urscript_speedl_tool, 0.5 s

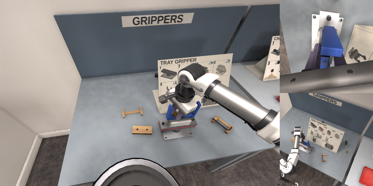R 161 482 312, -1 100 0, -48 0 88, 24. Base. Camera 625, 0 74 68, 100 0 0

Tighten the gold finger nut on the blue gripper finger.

speedl(in_tool([0.001, 0.003, 0.000, 0.00, 0.00, -0.02]), a=5)
rq_move(164)
set_base([0.000, 0.000, 0.000])
